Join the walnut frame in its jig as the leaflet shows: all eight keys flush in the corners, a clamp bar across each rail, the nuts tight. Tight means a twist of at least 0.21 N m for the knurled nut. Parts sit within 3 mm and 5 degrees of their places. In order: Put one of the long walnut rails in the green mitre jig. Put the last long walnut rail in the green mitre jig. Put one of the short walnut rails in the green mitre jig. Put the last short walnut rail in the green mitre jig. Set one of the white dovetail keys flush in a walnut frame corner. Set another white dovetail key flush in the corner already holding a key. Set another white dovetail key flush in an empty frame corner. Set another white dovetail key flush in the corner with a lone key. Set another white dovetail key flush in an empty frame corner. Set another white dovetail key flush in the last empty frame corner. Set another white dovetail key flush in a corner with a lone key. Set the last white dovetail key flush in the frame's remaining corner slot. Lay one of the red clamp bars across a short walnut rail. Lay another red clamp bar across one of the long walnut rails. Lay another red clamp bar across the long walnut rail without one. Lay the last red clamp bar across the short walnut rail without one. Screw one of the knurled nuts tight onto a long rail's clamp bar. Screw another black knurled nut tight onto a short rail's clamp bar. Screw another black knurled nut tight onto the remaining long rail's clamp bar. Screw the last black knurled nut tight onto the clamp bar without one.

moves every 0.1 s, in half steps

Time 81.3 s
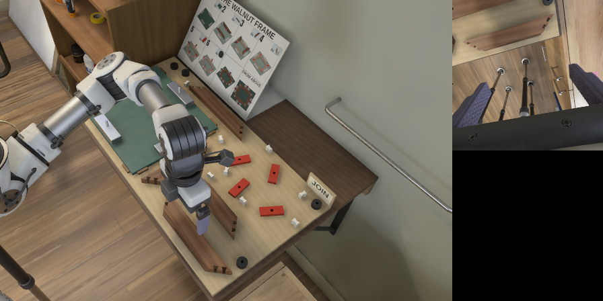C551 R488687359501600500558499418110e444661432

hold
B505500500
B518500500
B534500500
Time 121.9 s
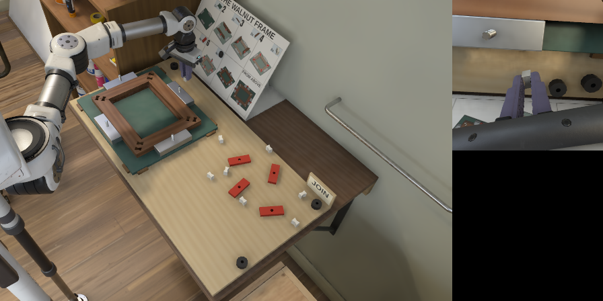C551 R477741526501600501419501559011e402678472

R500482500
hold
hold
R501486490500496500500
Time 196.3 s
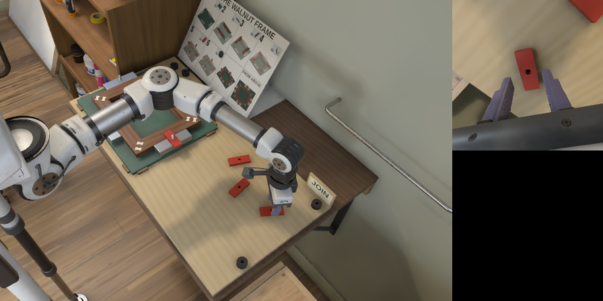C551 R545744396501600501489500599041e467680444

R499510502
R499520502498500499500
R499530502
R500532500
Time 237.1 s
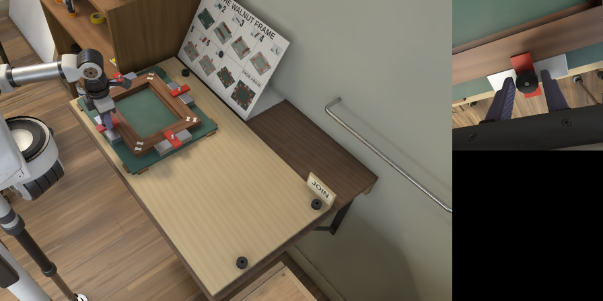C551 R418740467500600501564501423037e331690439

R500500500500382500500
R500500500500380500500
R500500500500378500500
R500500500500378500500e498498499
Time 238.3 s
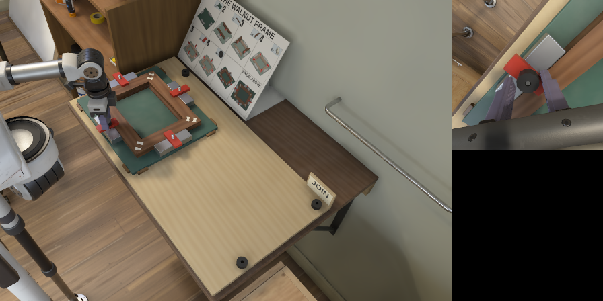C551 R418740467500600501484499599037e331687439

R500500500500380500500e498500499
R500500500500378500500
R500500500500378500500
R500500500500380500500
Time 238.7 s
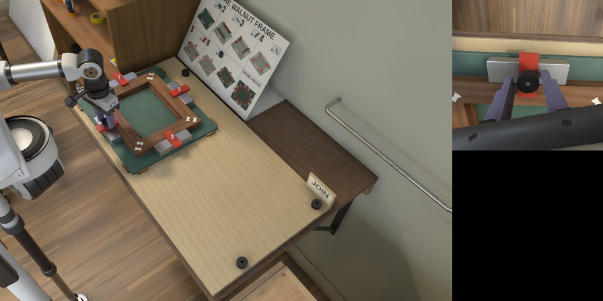C551 R418740467500600501414500551037e331686439

R500500500500380500500
R500500500500380500500
R500500500500380500500e500494500
R500500500500380500500
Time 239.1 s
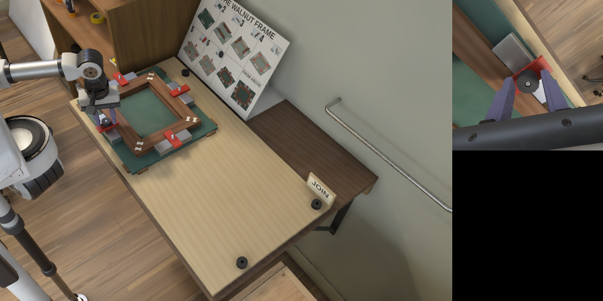C551 R418740467501600501406501467037e331684439

R500500500500378500500
R500500500500386500463
R500500500499428502500
R500500500499472502500
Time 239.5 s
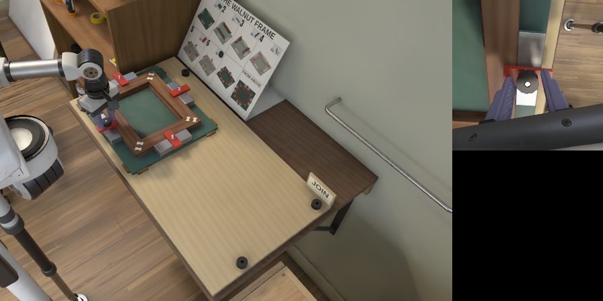C551 R418740467500600501445501417037e331682439

hold
hold
hold
R500500500500508500500e498510499
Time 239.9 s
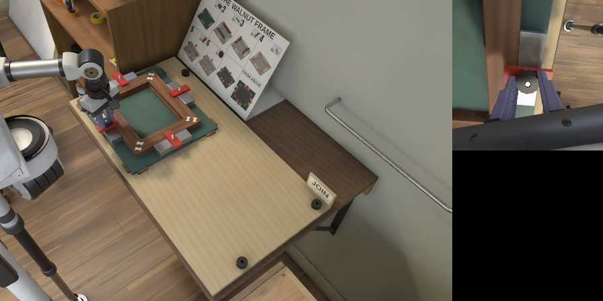C551 R418740467500600501445501417028e331681439

R500500500500548500500
R500500500500594500500
R500500500500616500500
R500500500500620500500
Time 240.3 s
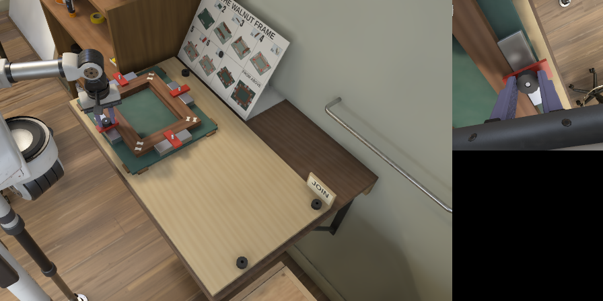C551 R418740466500600501405500467028e331683439

R499500502500620500500
R499500502500622500500e498516499
R502500501500622500500
R502500501500620500500
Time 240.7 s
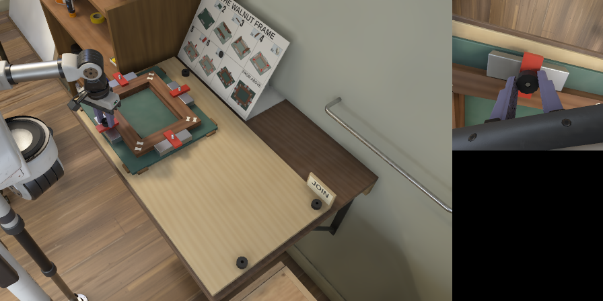C551 R417740466500600501414499552028e331686439

R502500501500620500500
R502500501500622500500
R502500501500622500500e501512502
R502500501500620500500
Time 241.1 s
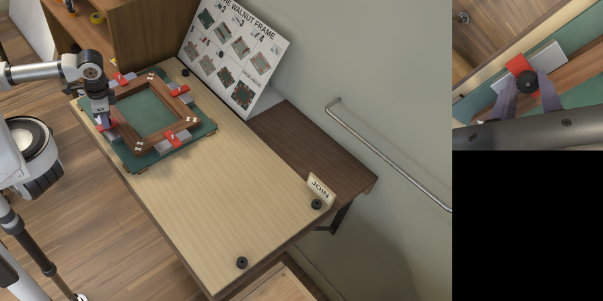C551 R417740467500600501485499599028e331687439

R502500501500620500500
R502500499500622500500
R502500499500622500500
R502500499500622500500
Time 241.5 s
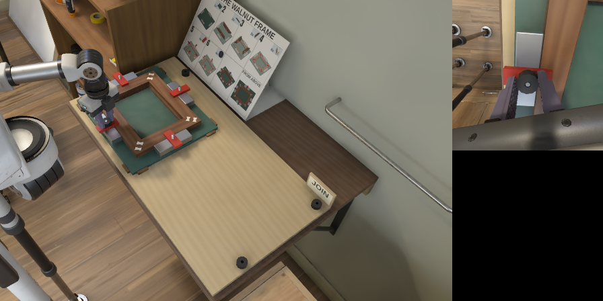C551 R417740467500600501566499575028e331688439

R502500499498620499500e503512503
R502500499500620500500
R502500499500622500500
R502500499500622500500
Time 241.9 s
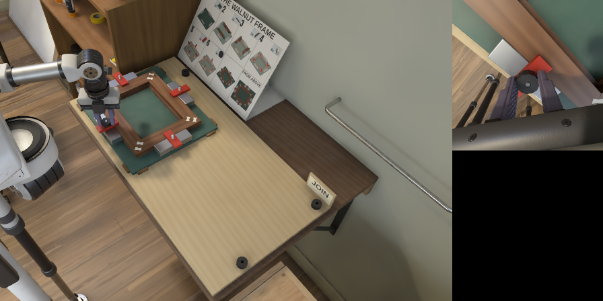C551 R417740467500600501600500498028e331690439

R501500498500620500500
R501500498499620502500
R501500498499622502500e501508502
R501500498499614502515
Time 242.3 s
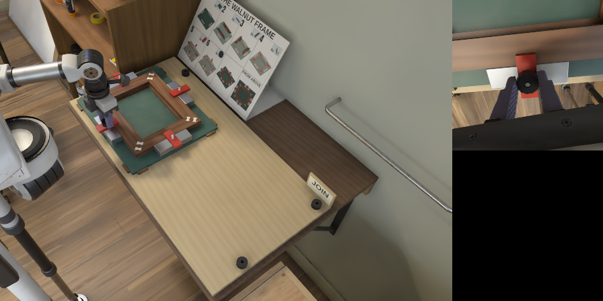C551 R418740467500600501563501422028e331690439

R501500498500572500508
R501500498500528500500
hold
hold
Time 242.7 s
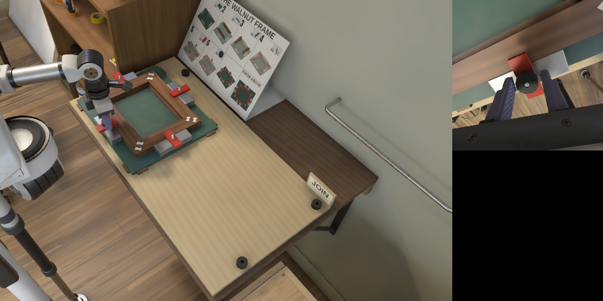C551 R418740466500600501544501410036e331691439

hold
R500500500500492500500
R500500500500452500500
R500500500500406500500
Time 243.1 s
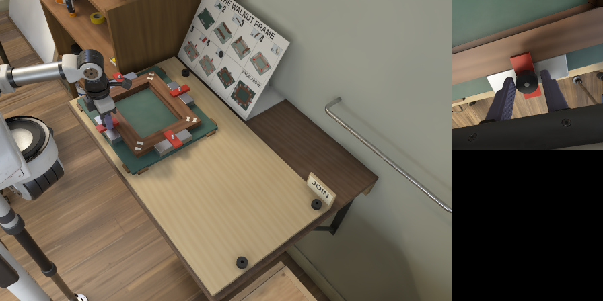C551 R418740466500600501564501423036e331691439

R500500500500384500500
R500500500500380500500e498500499
R500500500500380500500
R500500500500380500500
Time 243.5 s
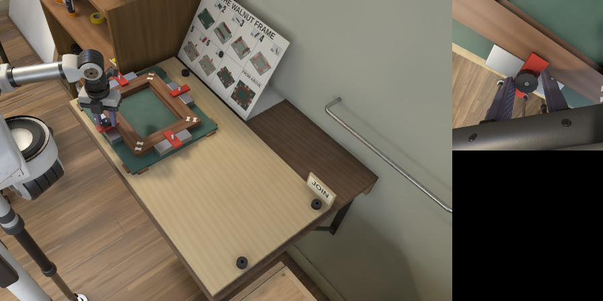C551 R418740467500600501600500499036e331690439

R500500500500378500500
R500500500501378498500
R499500502501380498500e499502498
R499498502500380500500
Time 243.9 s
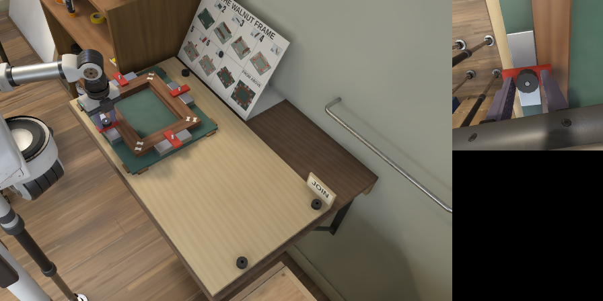C551 R418740467500600501565499576036e331689439

R500498500500380500500
R500500500500380500500
R500502500500378500500e498496499
R500500500500378500500
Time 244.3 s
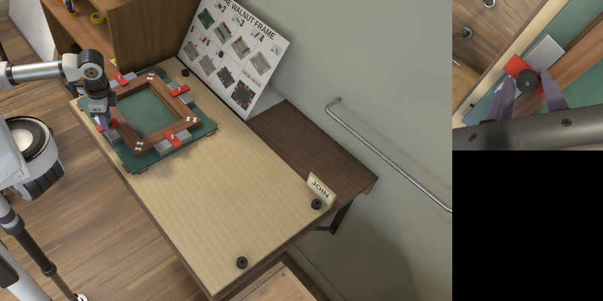C551 R418740467500600501484499599036e331687439

R500500500501380498500
R500500500501380498500e501496498
R500500500500380500500
R500500500500378500500
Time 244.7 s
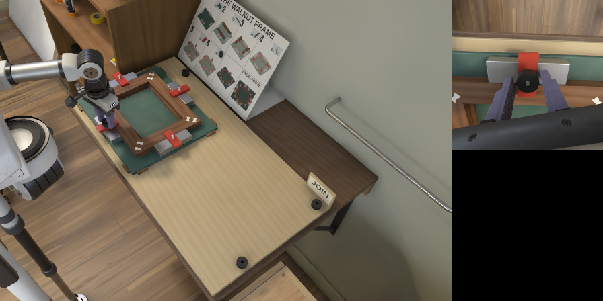C551 R418740467500600501414500551036e331686439

R500500500500378500500e500498500
R500500500500380500500
R500500500500380500500
R500500500500380500500
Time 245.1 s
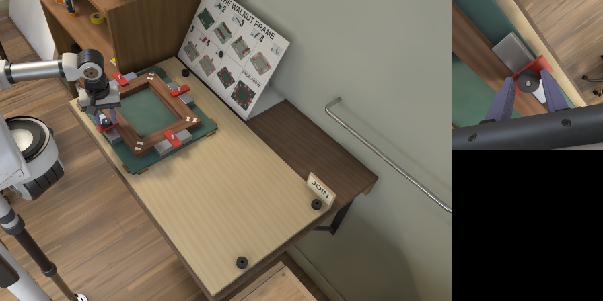C551 R418740467500600501406501467036e331685439

R498500499500380500500
R500500500500386500464e500494500
R500500500500426500500
hold
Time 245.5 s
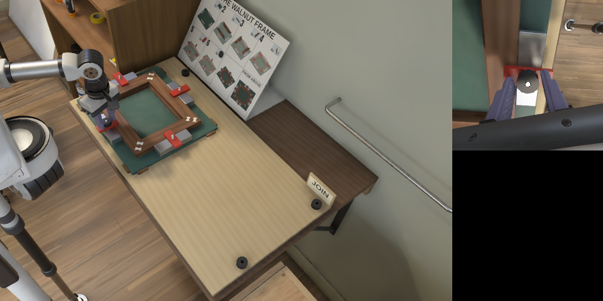C551 R418740467500600501445501417036e331683439

hold
hold
hold
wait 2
R500500500500548500500
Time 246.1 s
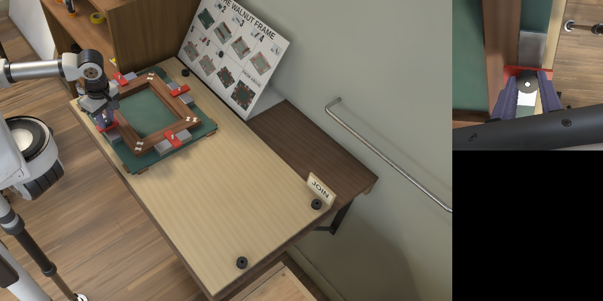C551 R418740467500600501445501417027e331683439

R500500500500596500500
R500500500500620500500
R500500500500620500500
R500500500500620500500e499514502
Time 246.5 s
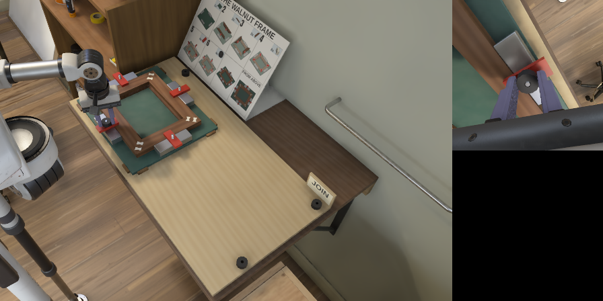C551 R418740467500600501402500478027e331684439

R500500500500620500500
R502500501500622500500
R500500500500622500500
R500500500500620500500e500510500
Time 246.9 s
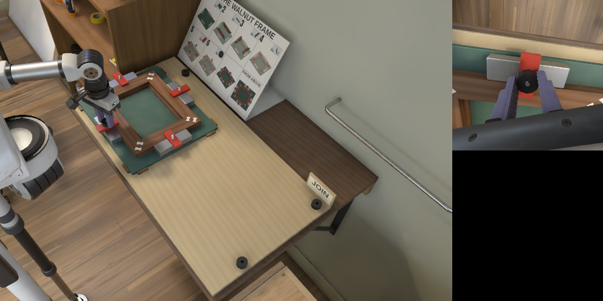C551 R417740467500600501421499561027e331686439

R500500500500620500500
R500500500500622500500
R502500501500622500500
R502500501500620500500e503508503
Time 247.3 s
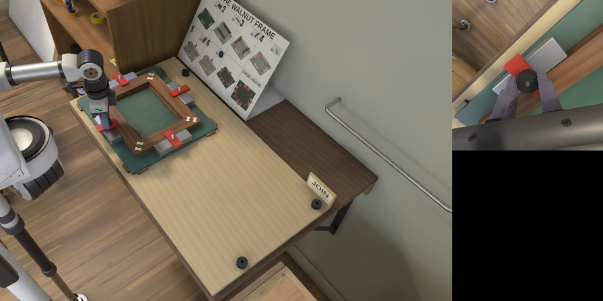C551 R417740467500600501496499600027e331687439

R500500500500620500500
R500500500500622500500
R500500500500622500500
R500500500500620500500
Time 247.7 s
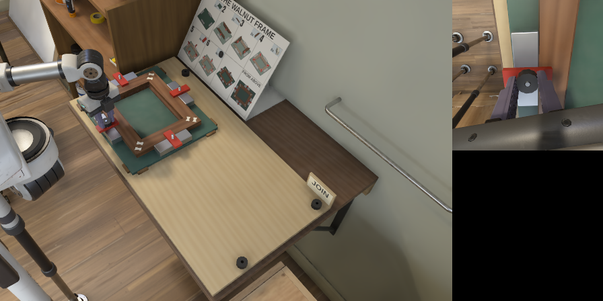C551 R417740467500600501574499567027e331689439

R502500501500620500500
R500500500500620500500e500510500
R500500500500622500500
R500500500500622500500
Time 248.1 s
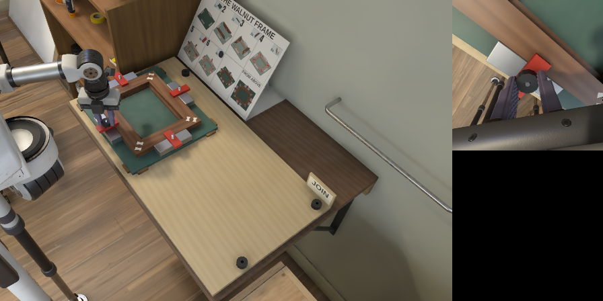C551 R417740467500600501599500487027e331690439

R500500500500620500500
R502500501500620500500
R502500501500614500515e503508503
R500500500500574500510
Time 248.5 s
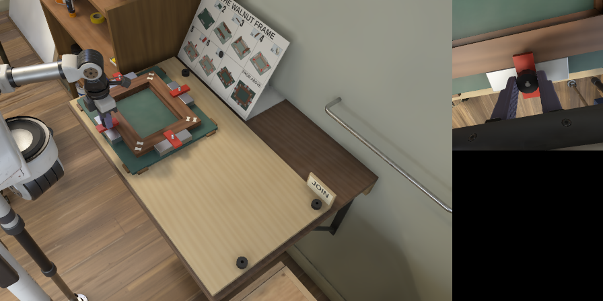C551 R417740467500600501555501417027e331691439

hold
hold
R500500500500492500500
R500500500500452500500
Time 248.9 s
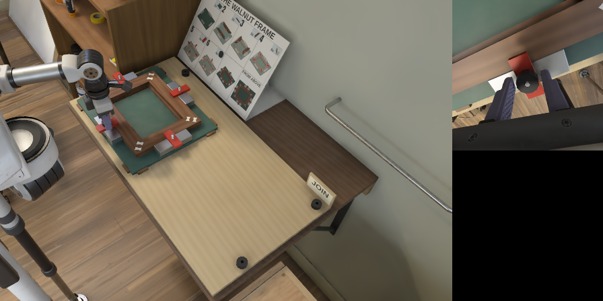C551 R418740467500600501546501411037e331691439

R500500500500408500500
R500500500500386500500
R500500500500382500500e500500500
R500500500500382500500
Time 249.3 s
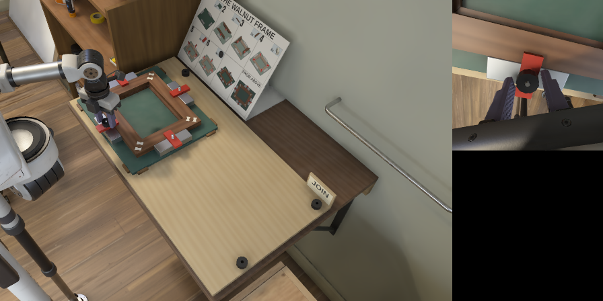C551 R417740467500600501594500466037e331690439

R501500498500382500500
R501500498500382500500
R500500500500382500500e500500500
R500500500500382500500
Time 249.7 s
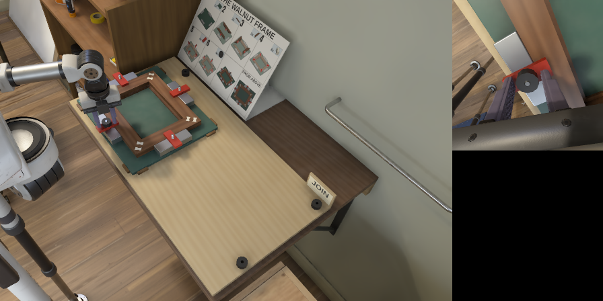C551 R418740466500600501588500548037e331689439

R500500500500380500500
R500500500500380500500
R502498501501382498500
R500500500500382500500e500498500
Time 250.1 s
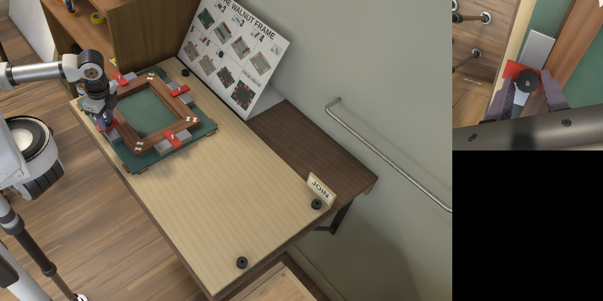C551 R418740467500600501521499598037e331687439

R500500500500382500500
R500500500500382500500
R500500500500382500500e498498499
R500500500500382500500
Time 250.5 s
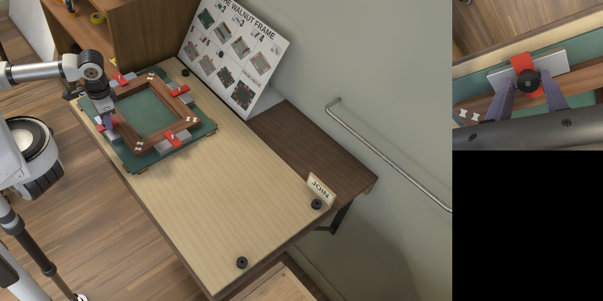C551 R418740466500600501440499580037e331687439

R500500500500382500500
R500500500500380500500
R500500500500380500500e498496499
R500500500500382500500
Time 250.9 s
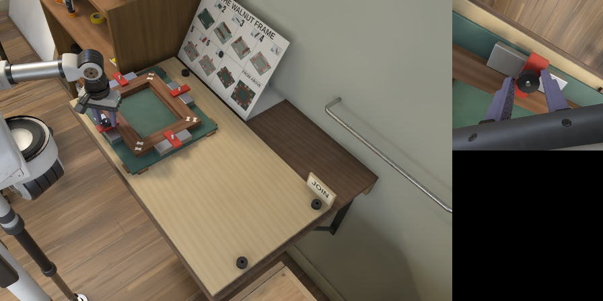C551 R418740467500600501400500506037e331685439

R500500500500390500463
R500500500500430500500
R500500500500472500500
hold
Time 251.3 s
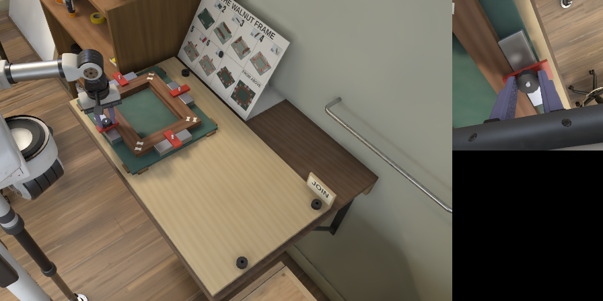C551 R418740467500600501411501455028e331684439

hold
hold
R500500500500508500500
R500500500500546500500
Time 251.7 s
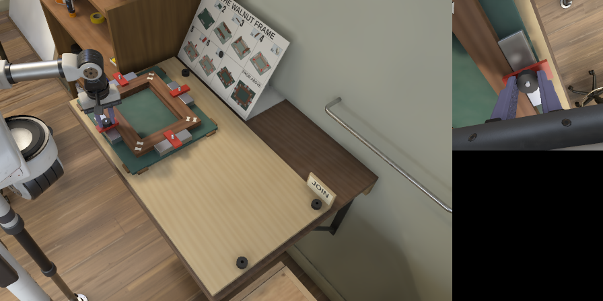C551 R418740467500600501410501457027e331684439

R500500500500588500500
R500500500500610500500e501512502
R502500501500612500500
R502500501500614500500
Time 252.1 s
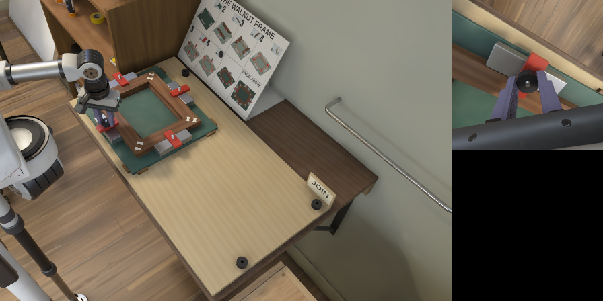C551 R417740467500600501403500526027e331686439

R502500501500614500500
R502500501500614500500
R502500501500614500500e499510502
R502500501501614498500
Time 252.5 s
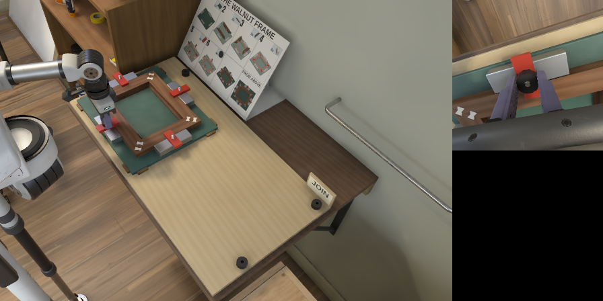C551 R417740467500600501453499588027e331687439

R502500501501614498500
R502500501500614500500
R502500499500614500500
R502500499500614500500e502510501
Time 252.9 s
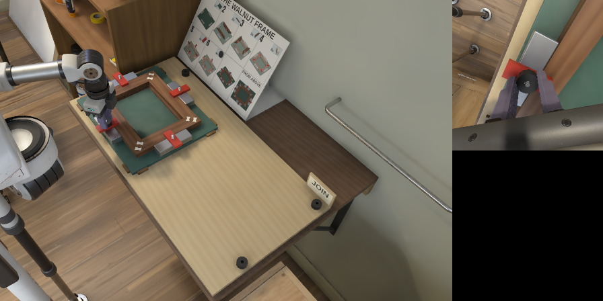C551 R417740467500600501533499595027e331688439

R502500499500614500500
R502500499500614500500
R502500499498614499500
R502500499498614499500e503510503
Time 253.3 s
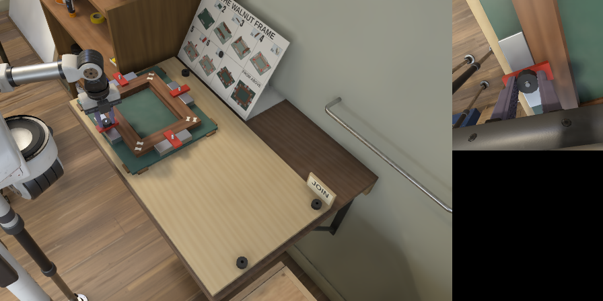C551 R417740467500600501591499540027e331689439

R502500499500614500500
R501500498500614500500
R501500498500608500500
R501500498500570500500
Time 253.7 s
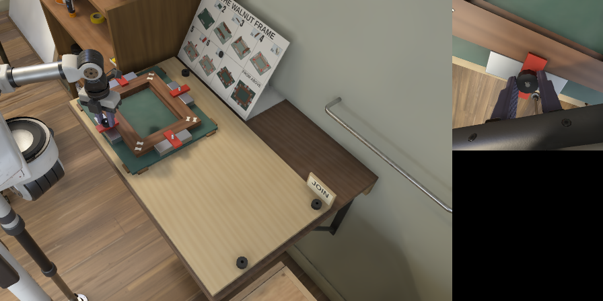C551 R418740467500600501593500463027e331690439

hold
R500500500500508500500
hold
hold
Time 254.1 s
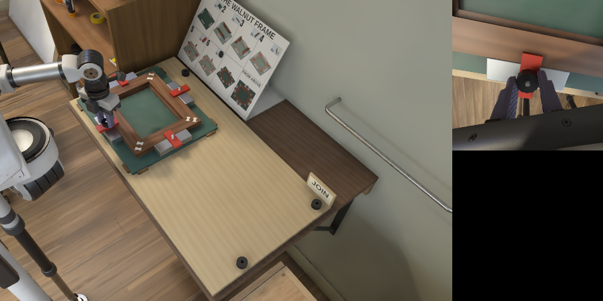C551 R417740467500600501588500452028e331690439

R502500501500502500515
hold
hold
hold
hold
